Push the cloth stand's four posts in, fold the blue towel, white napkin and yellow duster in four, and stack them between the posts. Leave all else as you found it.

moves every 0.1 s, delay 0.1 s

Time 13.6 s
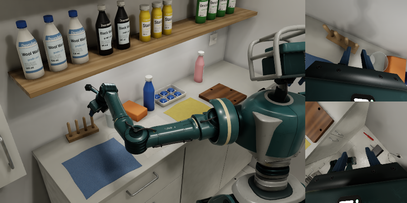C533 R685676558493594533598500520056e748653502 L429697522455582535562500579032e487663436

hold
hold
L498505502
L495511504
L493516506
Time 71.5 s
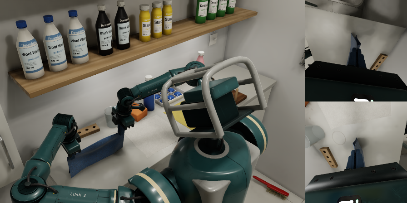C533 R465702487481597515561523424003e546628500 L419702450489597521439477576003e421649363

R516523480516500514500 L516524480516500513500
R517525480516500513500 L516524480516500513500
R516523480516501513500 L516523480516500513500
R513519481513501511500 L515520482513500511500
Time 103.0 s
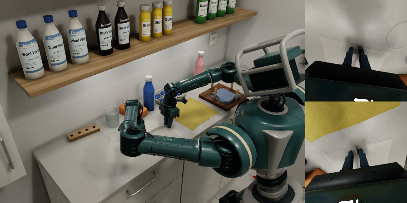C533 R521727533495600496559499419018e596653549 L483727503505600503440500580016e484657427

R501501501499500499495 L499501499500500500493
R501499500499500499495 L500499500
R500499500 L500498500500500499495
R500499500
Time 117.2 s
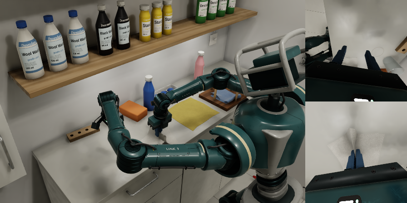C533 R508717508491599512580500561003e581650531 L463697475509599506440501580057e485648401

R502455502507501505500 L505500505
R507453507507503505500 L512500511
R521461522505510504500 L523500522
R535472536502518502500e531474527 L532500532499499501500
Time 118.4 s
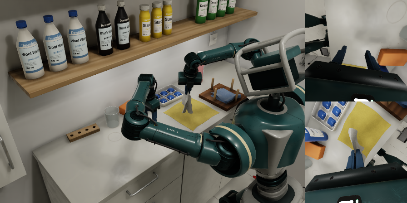C533 R551681552501596527599501490003e623625557 L503697514507600504436501577057e488642437

R546481545500523500500e541494508 L541500539500499501500
R545481545500523500500e539497507 L541500540500498501500
R544484544500522500500e536499505 L541500540
R543487543500520500500 L540500539500499500500
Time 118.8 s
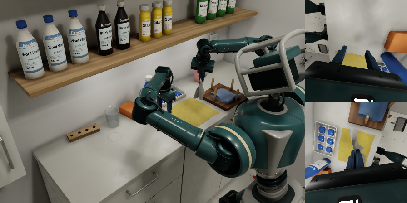C533 R568674569509597525592502461003e637623559 L519697529505600504435501576057e494641452

R543492543501517499500 L538500537500498501500
R542497543501514499500 L535500534
R541499543500513500500 L526500525500499500500
R540500542500512500500 L516500516
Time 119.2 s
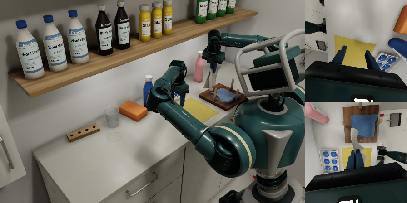C533 R589671591515596521578502437003e654627561 L536698545505600503433501574057e510641472

R537503539500512500500e519506500 L507500507
R533508535500511499500 L502500502
R523517526500507499500
R513527516500502499500
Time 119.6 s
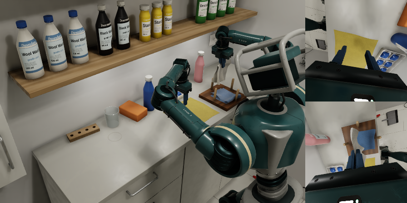C533 R602674605519596519568501427003e659629562 L538697547505600503433501574057e512641473

R507527510499500499500 L499500500
R503521506
R501511502500500499500
R500504500
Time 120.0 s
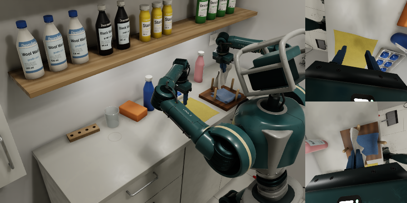C533 R605684609520596517568499426003e661634563 L538697547505600503433501574057e512641473

hold
hold
hold
hold
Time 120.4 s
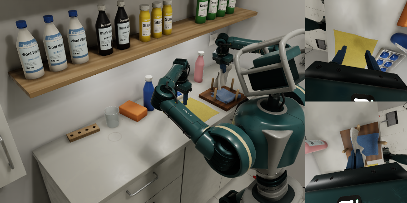C533 R605684608520596518568499426003e661634563 L538697547505600503433501574057e512641473

hold
hold
hold
hold
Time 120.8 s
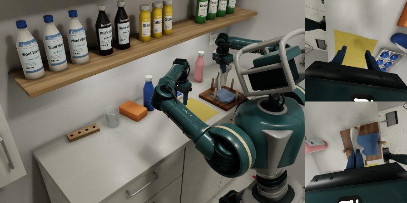C533 R605684608520596518568499426003e661634563 L538697547505600503433501574057e512641473

hold
hold
hold
R495503504501500501500
R490508508502500502500
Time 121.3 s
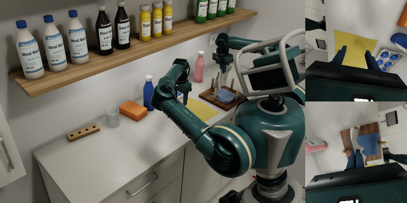C533 R605684609520596518568499426003e660635563 L538697547505600503433501574057e512641473

R484512513503500503500
R481515515504500504500
R489518507503500503500
R500520497502500502500
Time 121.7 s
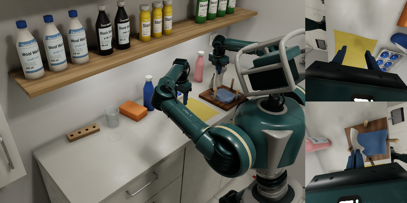C533 R598690614516596522568506426003e656637565 L538697547505600503433501574057e512641473

R508520490502500502500
R512520487503500503500
R515518485506500505500e533505494
R517516482509500508500e541509491
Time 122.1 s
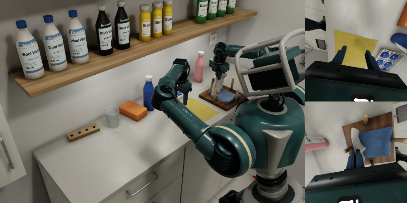C533 R602699609512596527567512427003e666640564 L538697547505600503433501574057e512641473

R518514480510500510500e545515488
R517515481511501511500
R515516484511501510500
R511517487509500509500
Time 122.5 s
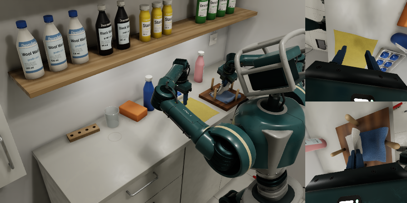C533 R609705602500592540564530430003e681646560 L538698547505600503433501574057e512642473

R507516491508500508500
R504512494506500506500
R502507497503500503500
hold
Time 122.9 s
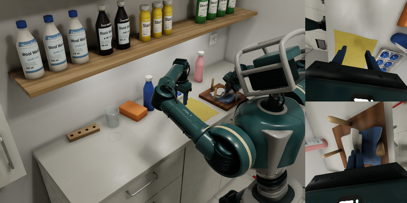C533 R612711598490586551560546434003e691652555 L538697547505600503433501574057e512641473

hold
hold
R500500500501500500521
hold
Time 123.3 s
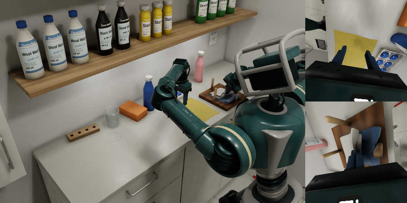C533 R612712598489585551559547435003e691653554 L538697547505600503433501574057e512641473

hold
hold
hold
hold
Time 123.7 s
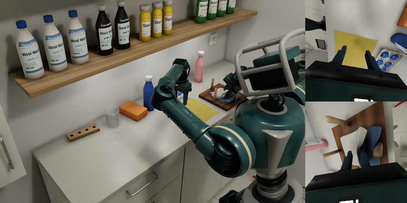C533 R612712598489585552559547435024e692653554 L538697547505600503433501574057e512641473

R501496499
R501490498
R501482497500500500506
R501476495
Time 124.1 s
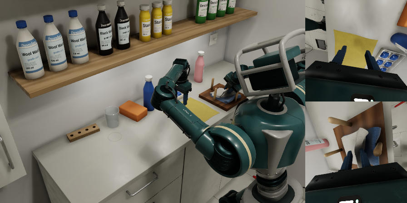C533 R613709597489585552559547435024e692653554 L538697547505600503433501574057e512641473

R501477497493499497496
R502484500480497492500
R501492502472496490490e475479513
R501500501471497490500
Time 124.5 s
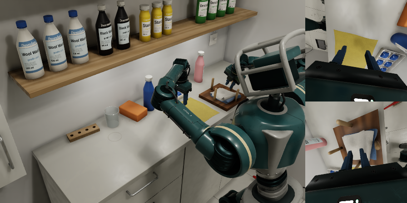C533 R613700596495594535564530429018e690650555 L538697547505600503433501574057e512641473

R503511499475498492500
R504525495481499494500
R505532494486500496500
R505532494488500496500
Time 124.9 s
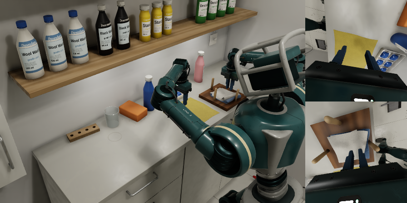C533 R615709595506600499567495426015e679646561 L538697547505600503433501574057e512641473

R505528495491500497500
R504521497495500497500
R502508498
R500492499501500501497
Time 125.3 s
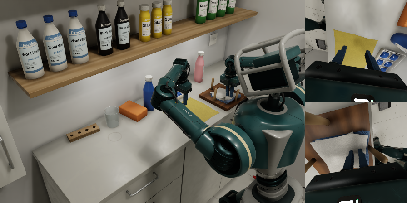C533 R616718593510599489567485427015e676648562 L538697547505600503433501574057e512641473

R499476500503500503492
R499461500505500505500
R496456498509500505534e515489491
R493457496514500504500
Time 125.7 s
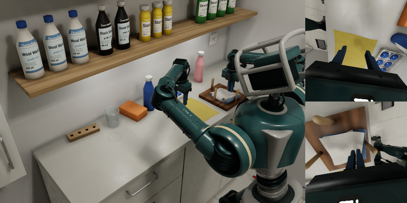C533 R616706593504600495568494427005e679647561 L538697547505600503433501574057e512641473

R484465492513500502540
R471478490506501502500
R458492488499500502526
R448502487494500502500
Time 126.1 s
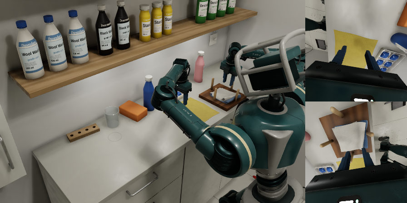C533 R606693590500600509567507426040e680642559 L538697547505600503433501574057e512641473

R446508486492500502511e454490512
R446509487492500503500e453492509
R455507489494500502500
R470505492496500502500
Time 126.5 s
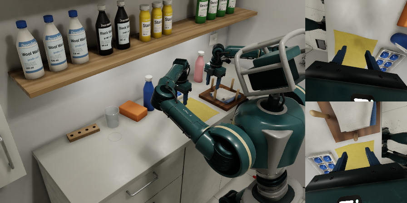C533 R583696584498600498567500426055e660637564 L538698547505600503433501574057e512641473

R484502496
R495501499499500501500
hold
hold
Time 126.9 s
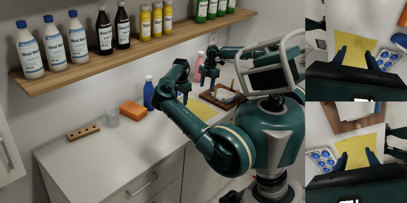C533 R577697582496600495567499426055e652637565 L538697547505600503433501574057e512641473

R499507500 L500507500
R498516500 L501517501
R497530500 L502531502
R496541500 L503541503500499500500e501515504
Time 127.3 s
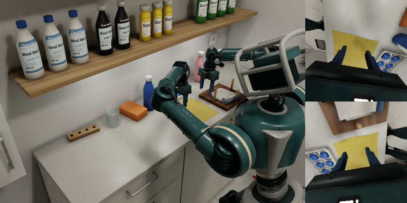C533 R576702582496600495567499426055e652639566 L538702547505600503433501574057e512643474

R496546500 L503546503e501520504
R497544500500499501500 L502543502e501522504
R498536500 L501536501e501520503
R500527500 L500527500e501513502
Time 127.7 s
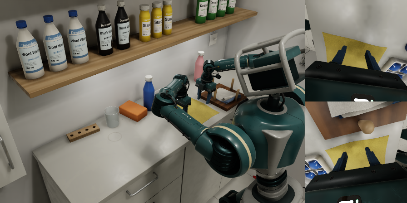C533 R575722582496600495568499427055e649647568 L539723548505600503432501574057e512654476

R500518500 L500518500
R500512500 L500512500
L500507500501500500497
R500506500
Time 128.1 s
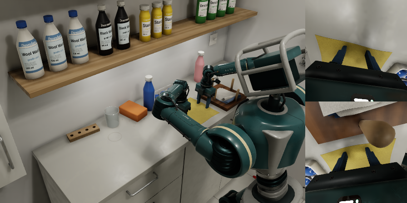C533 R575727582495600496568500427055e648649568 L540727548504600504432500574056e513656476

hold
hold
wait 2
R500506500499500500490 L499506501500500500490
R500506500499500500490 L499506500500500500490
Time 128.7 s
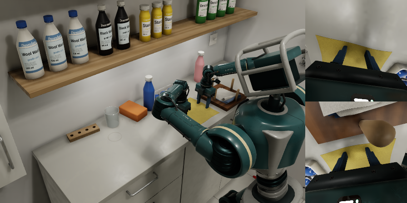C533 R575727582495600495568500427053e648650568 L540727548505600504432500574052e513656476

R500506500499500500490 L499506501500500500490
R500506499499500499490 L499506501500500500490
R501506500499500499490 L499506500499500500490
R501506500499500500490 L499506500499500500490
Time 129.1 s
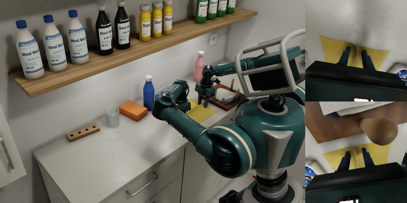C533 R575727582495600495568500427034e647650568 L540727548505600504432500574033e513656476

R501506500499500500490 L499506500500500500490
R501506499500500499490 L500505500500500500490
R501504500500500499490 L500504500500500500490
R502502501499500500492 L499502500500500500492
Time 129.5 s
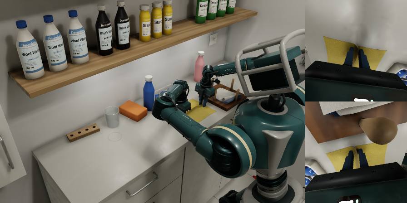C533 R575727582495600496568500427015e648649568 L540727548504600504432500574014e513656476

R501500501499500500493 L499500500499500500493
R501499500 L499499500
R500499500500500500495 L500499500
hold
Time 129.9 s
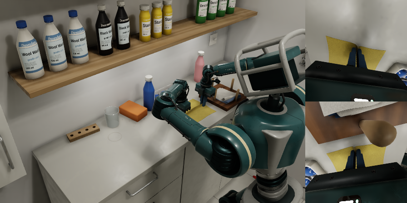C533 R575726582495600495568499427003e648649568 L539727548504600503432500574004e513655476

R500499500 L500499500501500500495
hold
hold
R500490500 L500490500
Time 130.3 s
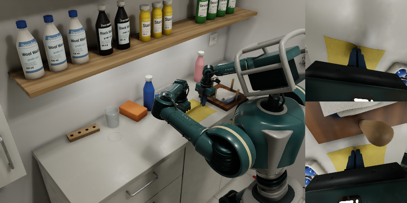C533 R575726582495600495568500427003e648649568 L539727548504600504432500574003e512655476

R499479500 L500479500
R497465502501500501500e504483497 L498466502501500501500
R495458505503500503500 L495458505503500503500
R494458507505500505500 L494456507505500505500
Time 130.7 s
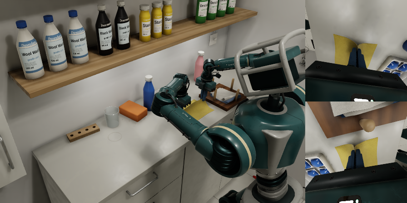C533 R574712583493600497568503427003e650643567 L538713550503600507432497574003e512648475

R496464506508500507500 L496463505508500507500
R503486498512500510500 L503486497512500511500
R510507489516500514500 L509507489515500515500
R515518485517500516500 L514518485516500516500
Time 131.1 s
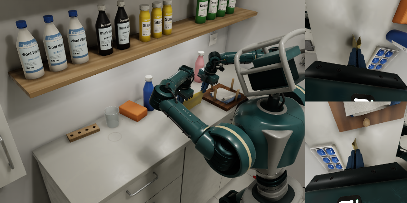C533 R575705582478597514566525429003e661641565 L539706549487596523435474571003e510639471

R515520484517500516500 L516520484517500516500
R515521483517500516500 L516521483517500515500
R514519483516500515500 L515520483516500514500
R514518484513500513500 L515519484513500512500
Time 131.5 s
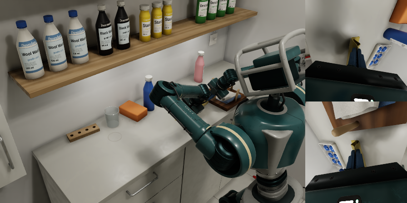C533 R581713576459584535557553438003e675648563 L545713542468584544443446563003e511635471

R514517484511500510500 L515518484511500510500
R512514487509500507500 L512514487508500508500
R509510490506500505526 L509511489505500505526
R505506495503500503500 L505507494503499502500
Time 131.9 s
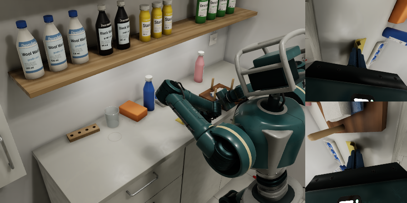C533 R586720569448572546549569447003e685656559 L551720536458571556453430553003e517638476

L502502499501499501500
hold
hold
hold
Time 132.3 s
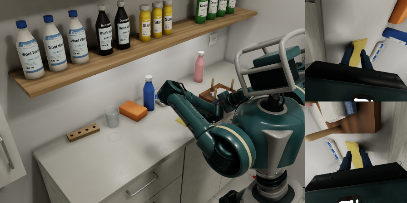C533 R587721568447570547548571448029e686658558 L552721535456570557453429552029e519639478

R501500500499500499508 L500500499499500499508
R503503497492500493500 L502503496492500493500
R506505494485500486514 L505505493484500486515
R507505492481500482500 L507505492481500482500
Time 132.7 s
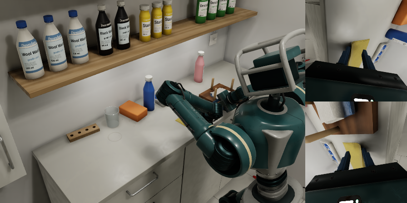C533 R588722568452577542552563443041e686657558 L553722534462577550448437558041e518639477

R508506490479500481506 L509505491480500480506
R509508489478500480500 L510508491479500480500
R510510489479500480503 L510510490480500481503
R509511489480500482500 L510511490481500482500
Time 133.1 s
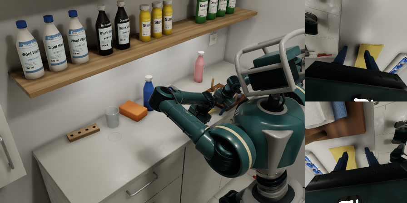C533 R592724564478596514565526429054e678651562 L556725530487596523435474571054e510642472

R508509490483500485500 L508508491484500484500
R505499493490500491500 L505499495490500491500
R502486497496499497503 L500486498e499494498
R497477499500493500500 L493475498500500500500e495485492
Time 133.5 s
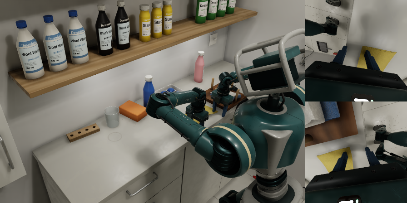C533 R594725560496600495568499427057e670650565 L559726527505600504432500574054e507649471

R492474498501487500508 L482468496501500499500e489482484
R486478495501478500500 L469468493
R482484494501470500508e481489503 L459471489501500499500
R481487493502467500500 L455473488501500499500
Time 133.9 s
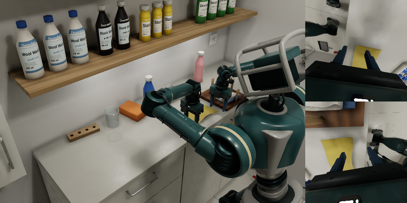C533 R589714559497600495588500452073e665645565 L547711524506600505432500574054e500642460

R481487492502466500507 L455473488501500499500
R481487493501466500500 L458475489501500499500
R481487493501466500508 L461477490501500499500
R481487493502466500500 L471484492
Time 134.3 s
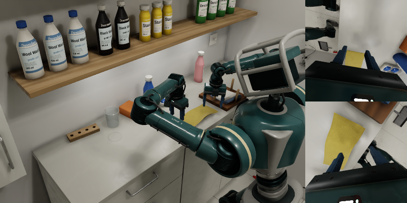C533 R582709556499600496600501495084e658643566 L530701520508599507432500574054e494639449

R481487492502466500507e479492500 L482490495
R481488493501467500500e479491499 L492495499500500500500
R481487494501467500505 L498498500
R484489494501471500500
